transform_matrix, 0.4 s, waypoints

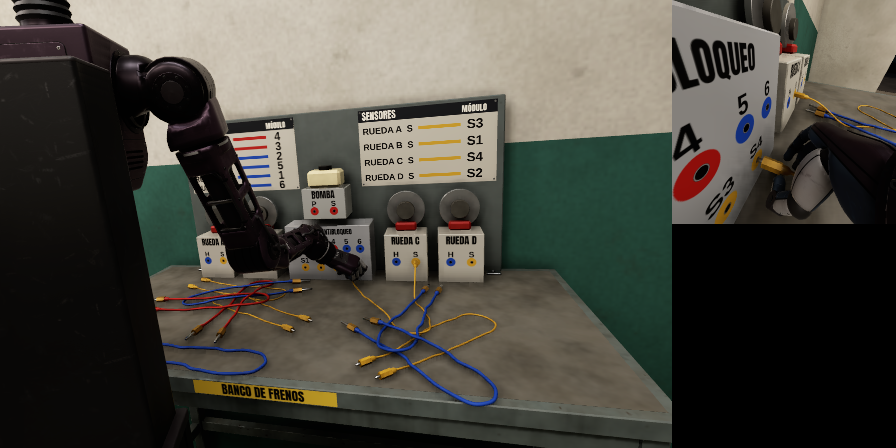R 454 -470 30, 52 -21 -83, -37 -93 0, 13, tips 14 22 90, 14 57 92, 5 37 62, -9 33 55, -18 33 50. Base. Camera -575 -319 423, 97 -11 -22, -13 -99 -7
matrix: 0.767 -0.371 0.523 0.454 -0.309 -0.929 -0.205 -0.470 0.562 -0.004 -0.827 0.030; gripper: 0.013; thumb: 0.014 0.022 0.090; index: 0.014 0.057 0.092; middle: 0.005 0.037 0.062; ring: -0.009 0.033 0.055; little: -0.018 0.033 0.050
base: 0.000 0.000 0.000

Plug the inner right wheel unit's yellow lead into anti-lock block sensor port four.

matrix: 0.769 -0.366 0.524 0.452 -0.305 -0.930 -0.203 -0.469 0.562 -0.004 -0.827 0.028; gripper: 0.011; thumb: 0.015 0.024 0.090; index: 0.015 0.054 0.092; little: -0.017 0.033 0.050
